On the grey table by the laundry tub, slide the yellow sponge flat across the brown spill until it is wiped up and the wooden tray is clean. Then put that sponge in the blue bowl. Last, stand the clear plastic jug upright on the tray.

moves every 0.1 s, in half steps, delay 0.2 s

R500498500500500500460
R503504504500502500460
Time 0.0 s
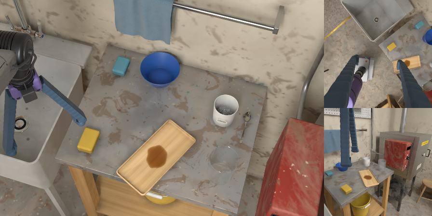C560 R418815414500600500588500547190e407680311

R506516509500506500460
R510536521500512500460
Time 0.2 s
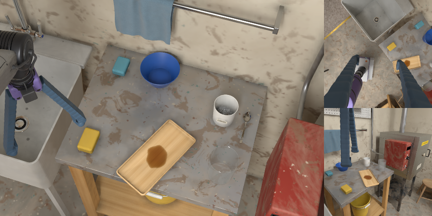C560 R418815414500600500589500547176e407680311

R516554532500518500460
R520568539500524500471
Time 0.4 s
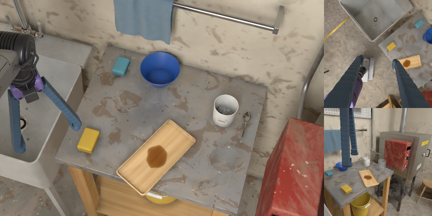C560 R419818415500600500590501544140e407680313

R523576545502526500500
R523580545504528499500
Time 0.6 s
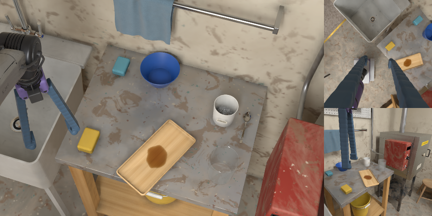C560 R421825419499600499593501537101e408682319

R525580544504528499500
R525580544504528499500
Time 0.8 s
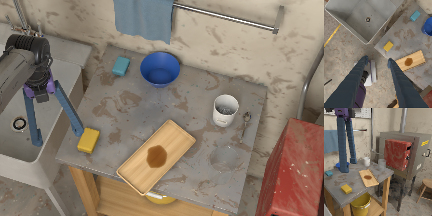C560 R423834424499600499596501527100e410685326

R523580547504528497500
R523580547504528497500
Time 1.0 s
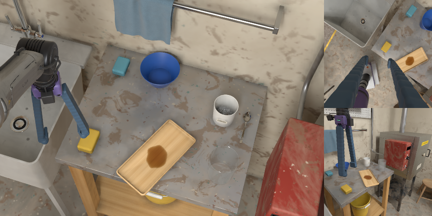C560 R426844429499600499599501516100e412688334

R523582545504528499500
R525582544504528499500
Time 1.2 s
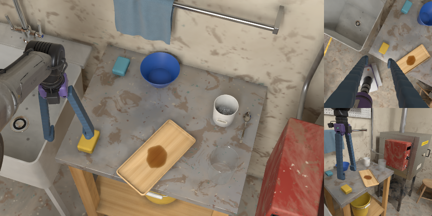C560 R429853435500600499600501505100e413692342

R525580546504528499500
R523576545504526499500
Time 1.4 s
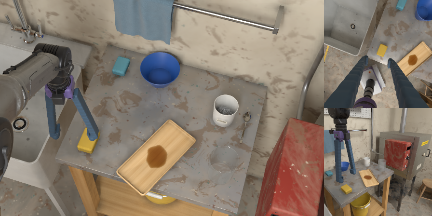C560 R431863440499600499600501494100e416697350

R520570539504524499500
R516554530504518497500
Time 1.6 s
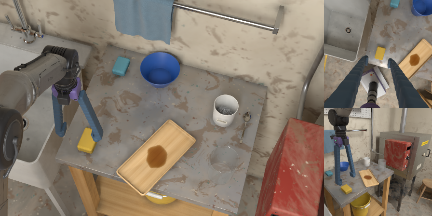C560 R434872445499600499599501483100e418703358

R512536520504512497500
R507518513504508499500
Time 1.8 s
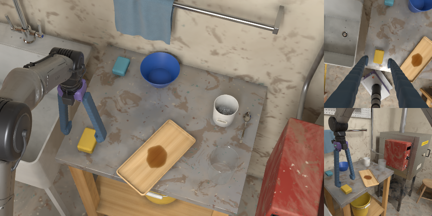C560 R436880449499600499597500475100e420708365

hold
hold
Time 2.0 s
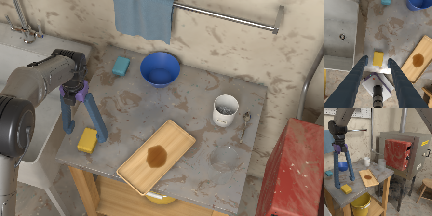C560 R437884451500600499596500471100e421711369

hold
hold
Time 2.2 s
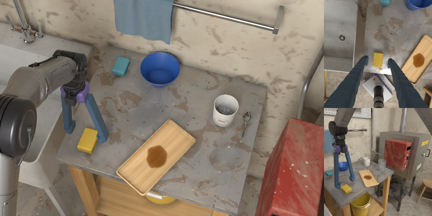C560 R437884452500600500595500470100e421712369

hold
hold
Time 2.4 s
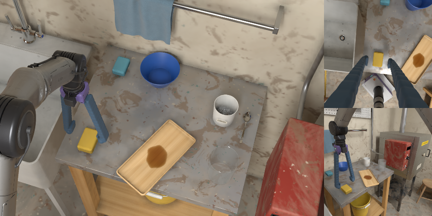C560 R437884452500600500595500470100e421712369

R502492498
hold
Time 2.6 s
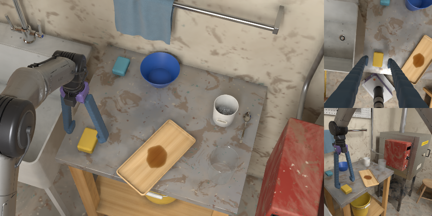C560 R437884452500600500595500470100e421711369

hold
hold
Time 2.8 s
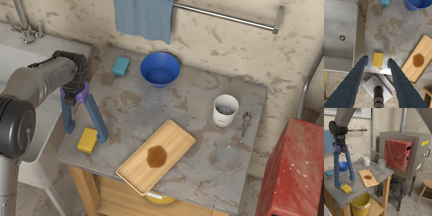C560 R437883452500600500596500470100e421711368

R502512498
R502528498
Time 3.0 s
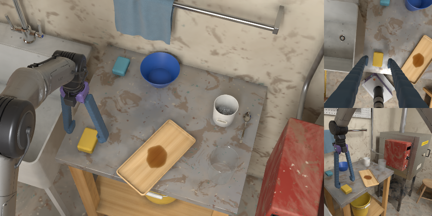C560 R437883451500600500596500470100e421711368

R502548498
R499558496
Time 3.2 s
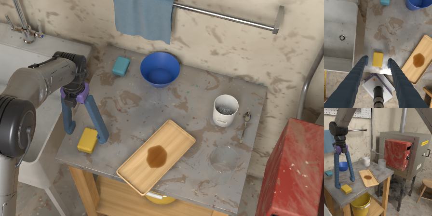C560 R437886451500600500596500470100e421712369

R499552496
R500534498
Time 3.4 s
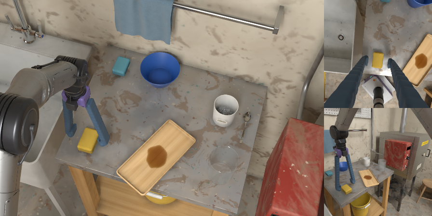C560 R437892451500600500595500470100e422714371

R500514498
R502502500
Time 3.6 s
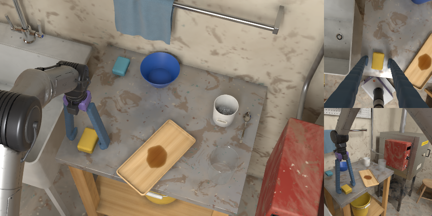C560 R437898451500600500595500470100e422717374

hold
R502496498500500500460
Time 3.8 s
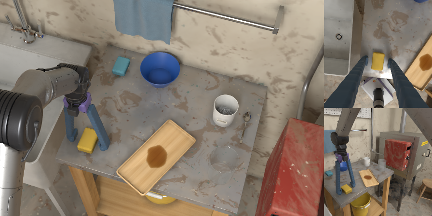C560 R437899451500600500595500470100e422718375

R500494498500500500460
R500496498500500500460
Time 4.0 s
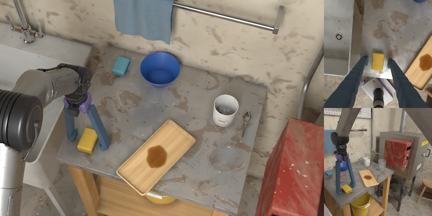C560 R437899451500600500595500470100e422718375

R500496500500500500467
hold
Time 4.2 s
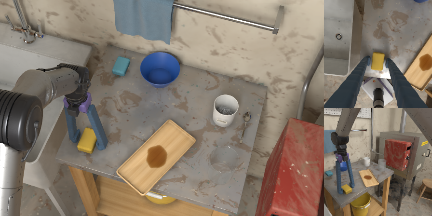C560 R437899451500600500595500470065e422718375

hold
hold
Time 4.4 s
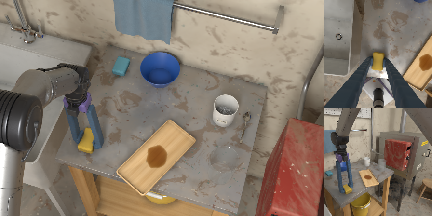C560 R437899451500600500595500470047e422718376

hold
R502480498
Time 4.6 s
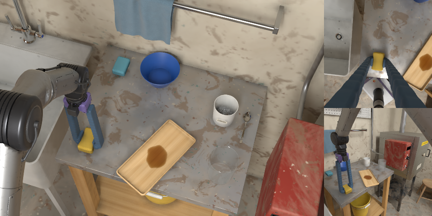C560 R437899451500600500595500470047e422718376

R504464497
R512448500
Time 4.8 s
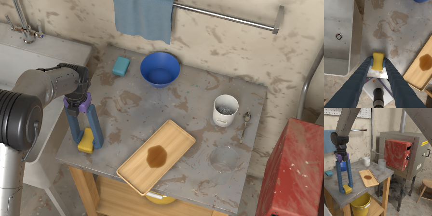C560 R437899451500600500596500470047e422718376

R522446500500498500500
R533460500500488500500
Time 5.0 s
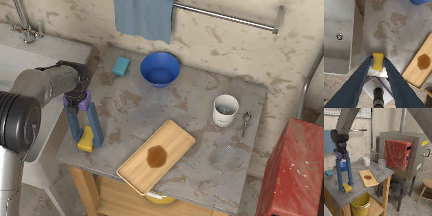C560 R438894451500600500596500470047e422716374

R538478499500478500500
R555492502500470500500
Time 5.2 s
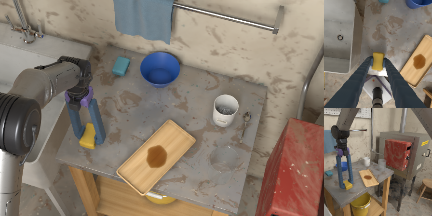C560 R441889451500600500596500472047e423714371

R572496503498466498500
R580496501500466498500
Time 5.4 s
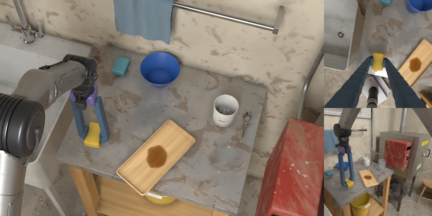C560 R445887451500600501598500482047e425713370

R580496501500466498500
R579496499500466498500
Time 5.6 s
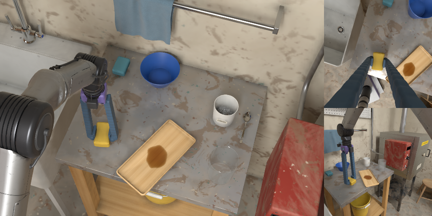C560 R454888452500600500600500495047e429715371

R580498503500466498500
R580498503502466498500
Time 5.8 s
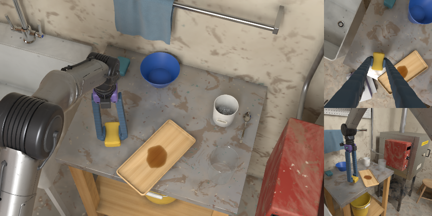C560 R462887452499600500600501508047e434717371

R580496501502466498500
R580496501502466498500
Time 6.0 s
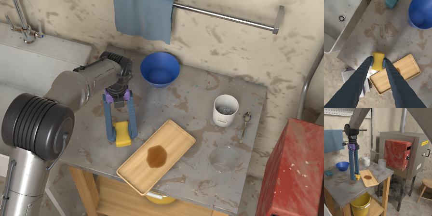C560 R471888453499600499598501522047e439719371

R580498501500466498500
R578496502500466498500
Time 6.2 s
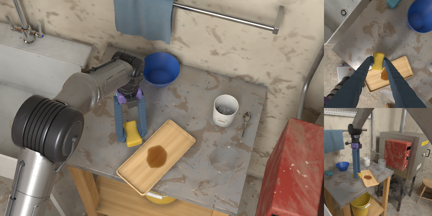C560 R480887453499600500594501534047e444721371

R578496502502466498500
R580496501502466498500
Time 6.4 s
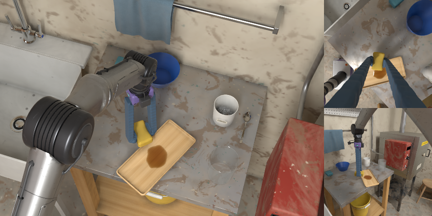C560 R489887453499600500589501546047e449723372

R578496502501468496500
R560500503501470496500
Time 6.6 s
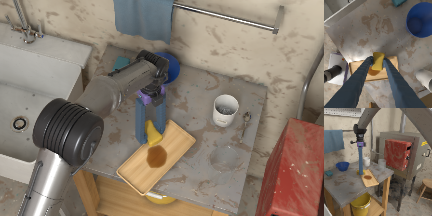C560 R497887454499600500582501558047e453726372

R541502500500472498500
R531516500500484498500
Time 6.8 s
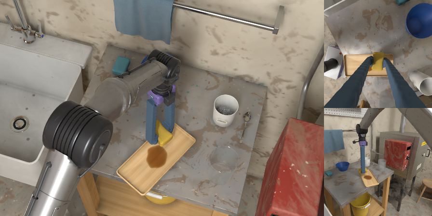C560 R505888454499600500574501567047e458729372

R529532501
R518536501502500498500
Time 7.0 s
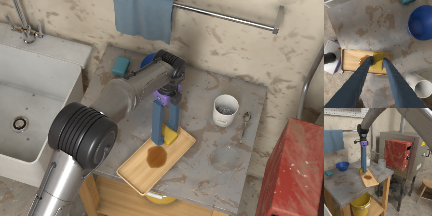C560 R509888454499600499567501574047e461732373

R508530499
R502516500
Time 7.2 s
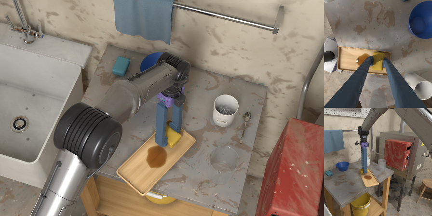C560 R512893454499600499567501575047e463735374

hold
hold
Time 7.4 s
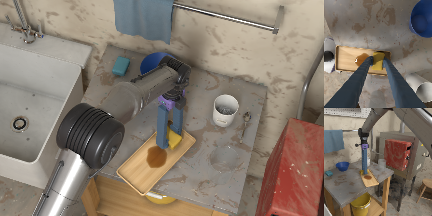C560 R512896454500600500567500575047e464737375

R500496498
R497498496
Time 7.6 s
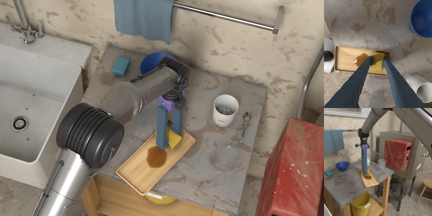C560 R512897455500600500567500574047e464737375

R492502491
R487504484
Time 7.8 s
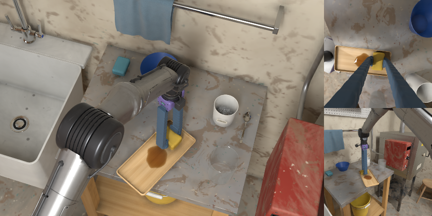C560 R512897454500600500567500574047e464737375

R482502479
R479498473
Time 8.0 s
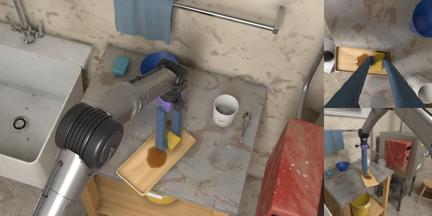C560 R511898453500600500567500574047e463736375

R479498473
R479498473
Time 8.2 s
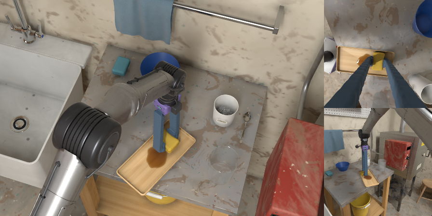C560 R509898451501600500567499574047e462734374

R477496474498500502500
R476496472
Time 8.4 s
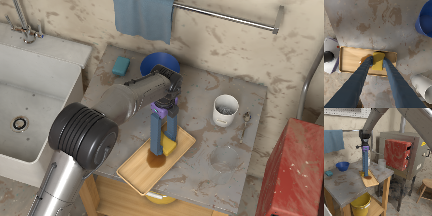C560 R507898448501600501567499574047e461731372

R479498473
R477496474
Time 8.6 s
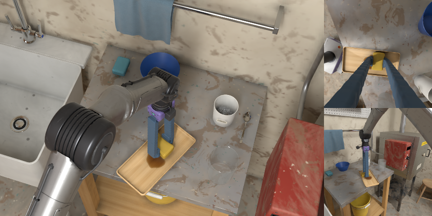C560 R504898445500600500567500574047e460729371

R477496474
R477496476
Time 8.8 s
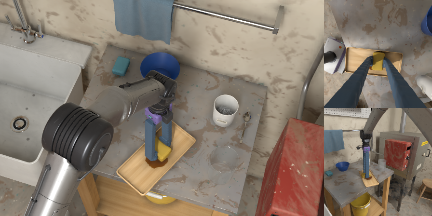C560 R502898442500600500567500574047e459727369

R477496474
R479498473
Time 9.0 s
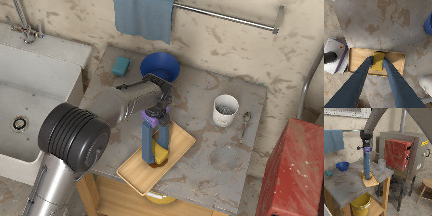C560 R499898440500600500567500574047e457724368

R479498473
R477496474
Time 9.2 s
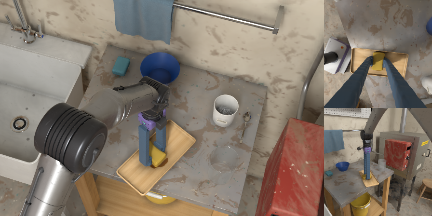C560 R497898437500600500567500574047e456722367

R472496471
R471496465
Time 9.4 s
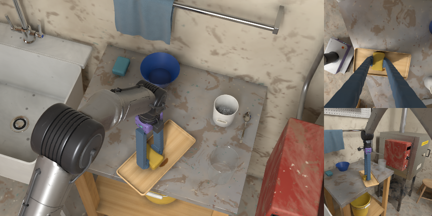C560 R494898434500600500567500574047e455720365

R472492459
R477490455
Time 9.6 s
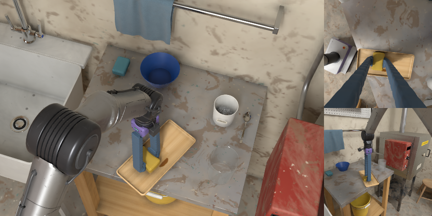C560 R491898431500600500567500574047e453718364

R498490460
R518494468
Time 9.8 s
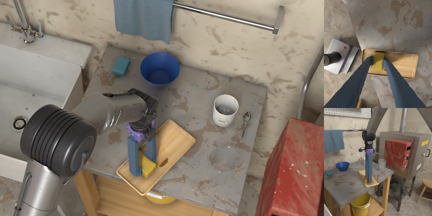C560 R488898426500600500567500574047e451715361

R530500488
R534502510
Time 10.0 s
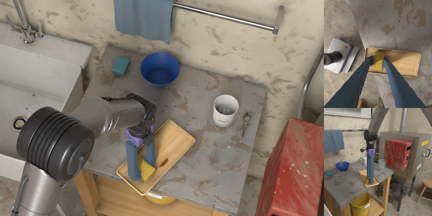C560 R489897422500600500567499574047e451713359

R535502524
R532502531
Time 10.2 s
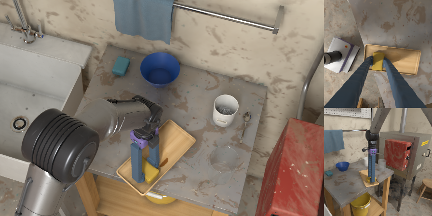C560 R492897421500600500567500574047e453713358

R531498533
R531498535
